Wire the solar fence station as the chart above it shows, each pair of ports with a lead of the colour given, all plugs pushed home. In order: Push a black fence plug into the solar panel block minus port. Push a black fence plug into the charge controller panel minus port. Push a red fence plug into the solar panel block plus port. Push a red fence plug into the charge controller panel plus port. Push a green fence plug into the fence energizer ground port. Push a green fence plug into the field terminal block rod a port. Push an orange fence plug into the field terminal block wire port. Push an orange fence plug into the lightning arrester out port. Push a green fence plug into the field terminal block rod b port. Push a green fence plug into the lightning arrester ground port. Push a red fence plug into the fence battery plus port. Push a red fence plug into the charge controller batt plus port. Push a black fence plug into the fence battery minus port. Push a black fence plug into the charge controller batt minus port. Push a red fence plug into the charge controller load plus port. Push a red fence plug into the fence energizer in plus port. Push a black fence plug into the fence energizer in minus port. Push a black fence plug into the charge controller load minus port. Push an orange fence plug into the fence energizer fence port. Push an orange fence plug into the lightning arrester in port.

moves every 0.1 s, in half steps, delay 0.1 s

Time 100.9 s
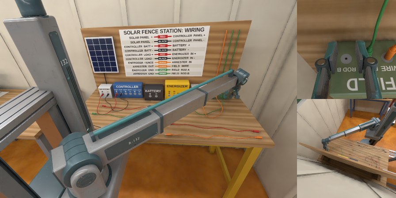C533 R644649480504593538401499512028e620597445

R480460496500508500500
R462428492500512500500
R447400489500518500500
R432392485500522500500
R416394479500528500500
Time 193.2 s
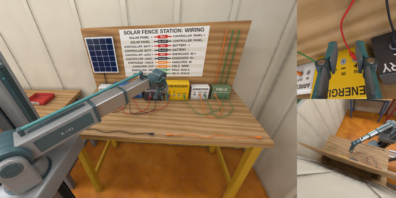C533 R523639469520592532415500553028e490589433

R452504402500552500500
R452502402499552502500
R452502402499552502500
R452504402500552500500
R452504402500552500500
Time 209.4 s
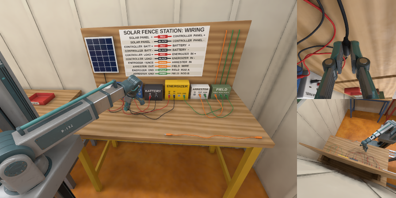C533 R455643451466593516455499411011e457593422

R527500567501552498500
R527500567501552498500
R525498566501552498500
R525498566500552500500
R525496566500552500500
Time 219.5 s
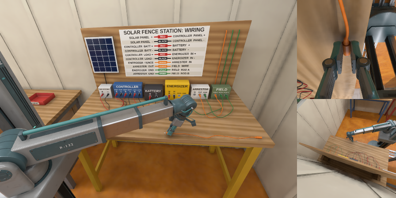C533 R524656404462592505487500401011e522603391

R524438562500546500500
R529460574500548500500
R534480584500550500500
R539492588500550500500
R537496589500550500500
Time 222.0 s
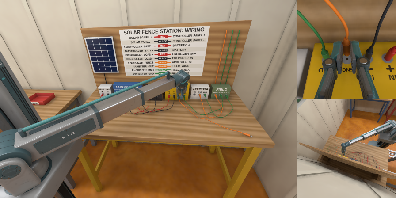C533 R553649485504593537401500511011e530597449

hold
hold
R500500506
R501500511
R501500514
R501500517
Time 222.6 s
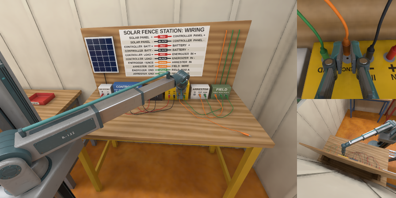C533 R553649486504593537401500512011e530598450

R501500517
R502500520
hold
hold
hold
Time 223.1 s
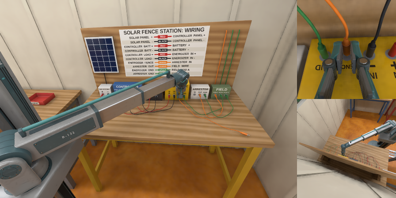C533 R553650489504593537401500512011e531598453

hold
R502500510
R501500517
R503500524
R502500525
hold
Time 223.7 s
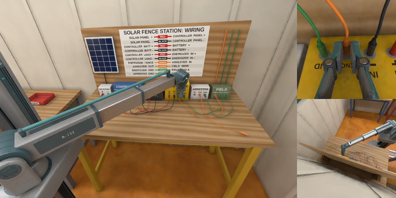C533 R554650490504593536401500512011e531597454

hold
R500500506
R501500496
R500500494
hold
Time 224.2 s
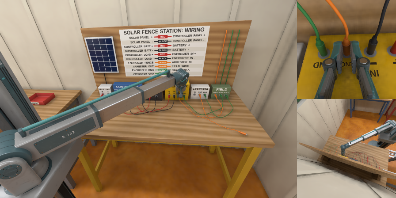C533 R554650491504593537401500512011e531597455

hold
R498500496500500500516
hold
hold
hold
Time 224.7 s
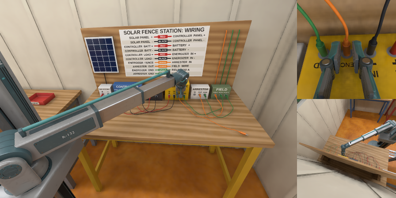C533 R553650491505593538401500512023e531598454

hold
hold
R499484492500506500500
R500460479500516500500
R508442460500530500500
R522442443500540500500
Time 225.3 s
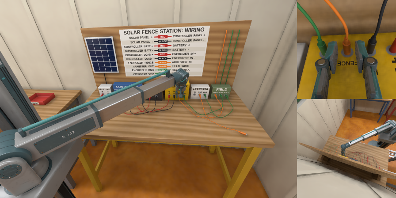C533 R554648490506593537401500515028e530596453

R538458430500548500500
R550478425500550500500
R560490423500552500500
R565496424500552500500
R567498423500552500500
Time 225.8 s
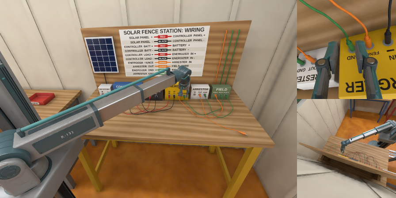C533 R560640478516593534409500542027e531589443

R569500422500554500500
R570502420500554500500
R570504420500552500500
R570506420500552500500
R569504422498552499500
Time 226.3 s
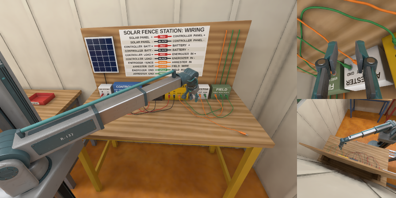C533 R575640460528593526433499575027e538589433

R569504422498552499500
R569502425498552499500
R570502423500552500500
R570502423500554500500
R569502422500554500500
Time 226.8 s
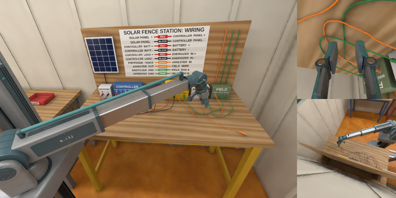C533 R588640444535593514464500593027e547589425

R567502423500552500500
R569502425498552499500
R570502423498552499500
R573502423498552499500
R573504420500552500500
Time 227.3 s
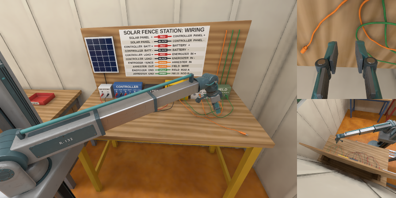C533 R602641429538593500501500600027e559590419

R573506423500552500500
R573506423500554500500
R570508426500554500500
R569512427498552499500
R562524432498550499500
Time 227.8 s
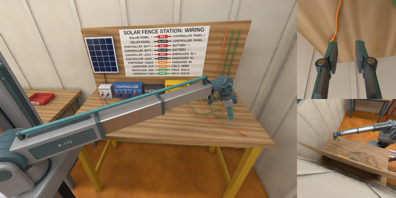C533 R617642413535593487537499593027e574591412

R553536443500546500500
R538538459500536500500
R521528476
hold
hold
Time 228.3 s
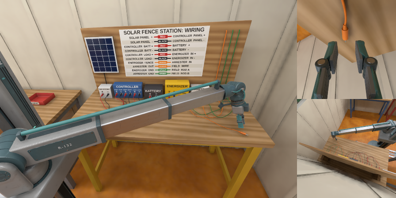C533 R627648403529593477562500578027e587596407

R501500498
hold
R501504498
R508520494
R515538489
R517550486
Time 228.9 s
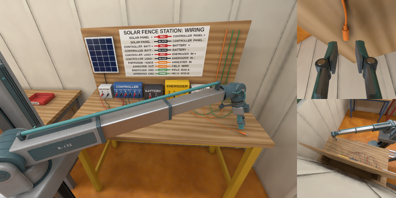C533 R627649402529593477563500578027e588597407

R513550488
R508544491
R504534495500498500500
hold
hold
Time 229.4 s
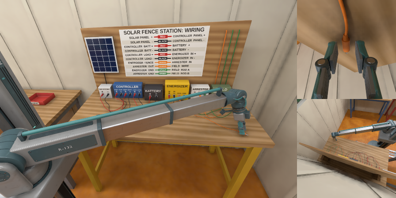C533 R630658400529593477563500578028e590605405

R498504499
R498502499500500500472
hold
hold
hold
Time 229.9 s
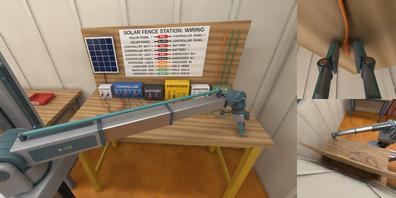C533 R630659400530593477562500578023e590606405

hold
hold
hold
hold
R498470506500488500500
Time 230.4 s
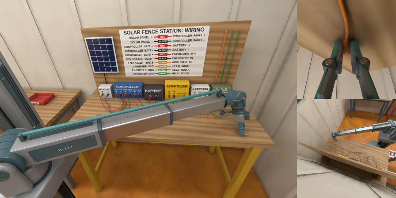C533 R630659400530593477562500578011e590606405

R494438510500476500500
R488416521500464500500
R480416530500456500500
R471438546500452500500
R464460558500450500500
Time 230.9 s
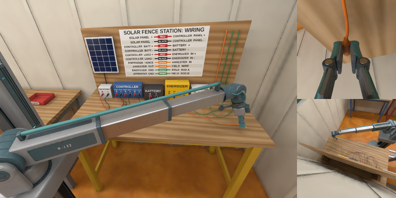C533 R628647403533593483546500589011e586597405

R458478569500450500500
R454490573500450500500
R452496575500450500500
R451498574500450500500
R451500574500450500500
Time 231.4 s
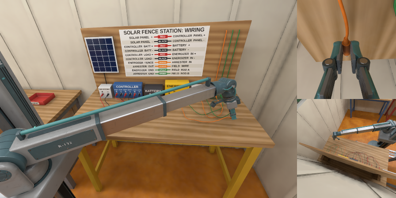C533 R619643417537593495512500599011e576592410

R450500575500450500500
R451500577501450498500
R451500577502448501500
R450498578502448501500
R451498577502448501500
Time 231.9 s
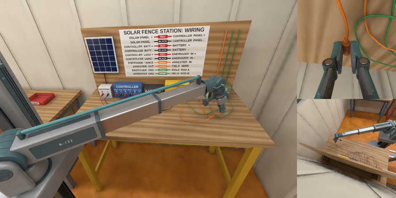C533 R609643432537593509476500597011e566592417

R452498575500450500500
R454500576500450500500
R454500576500450500500
R454498576500450500500
R454498576502450501500
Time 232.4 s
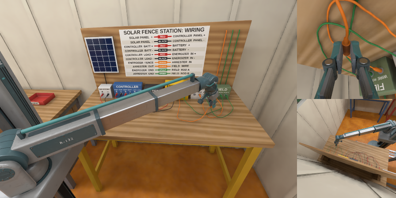C533 R601643446532593520447500585011e560592424

R453498578502450501500
R453500578500450500500
R451502577500448500500
R451502577500448500500
R454502573502450501500
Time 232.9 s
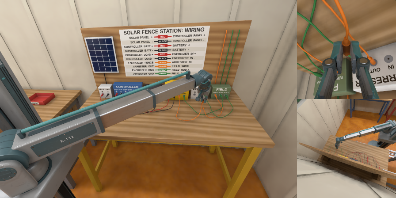C533 R590643464522593530419500558011e556592433

R464508574502450501500
R471514578502450501500
R484524578500452500500
R492532574500456500500
R498532561500466500500
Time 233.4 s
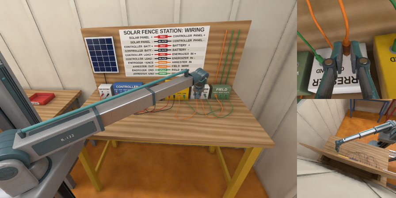C533 R584646479510593536404500527011e556593444

R503526547500474500500
R501514530
R501506514
hold
hold
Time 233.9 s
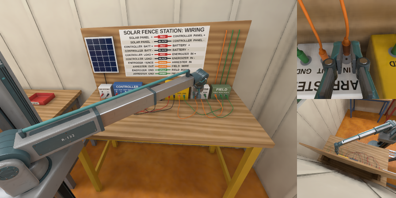C533 R584650487504593537401500513011e560598452

hold
R502500507
R504502514
R504502517
R506500518
R504498517
R504498517
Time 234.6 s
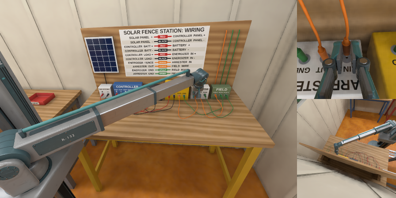C533 R585650489504593537401500513011e561598455

R502500513
hold
hold
hold
R502500510501500498500
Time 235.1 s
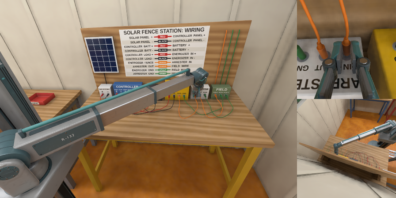C533 R585650491504593537401499512011e561598457

R504500514
R504502519
R505502525
R506502524
R504502519
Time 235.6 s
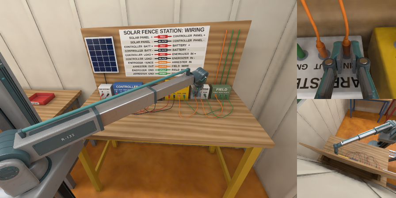C533 R585650492504593536401500512011e562598458

R503502505
R501500496
R501500493
hold
hold
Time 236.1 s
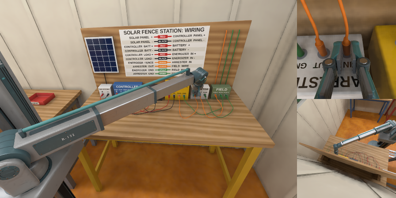C533 R585650493504593537401500512011e562598458

R501500496500500500516
hold
hold
hold
hold
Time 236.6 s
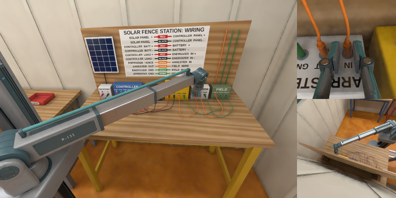C533 R586650492505593538401500512026e562598457

hold
R498486493
R497462479
R495438454500500500540
R491422427500500500540
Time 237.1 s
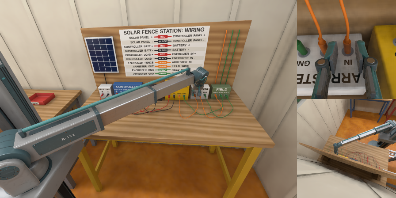C533 R585647491505593537401500512028e561596456

R487422400500500500540
R485428385500500500540
R484434376500500500540
R486440373499500502538
R489446383
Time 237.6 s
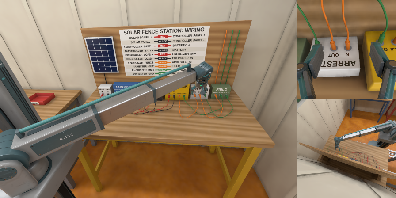C533 R583632470505593538401500512078e558583439

R490456397
R491470427
R496482458
R499492483
R500498494500500500500
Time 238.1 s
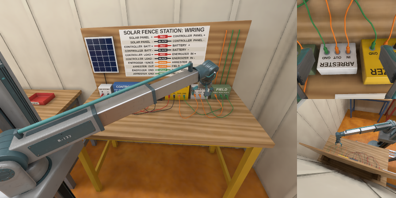C533 R581624453504593537401500512095e556575422

hold
hold
hold
hold
hold
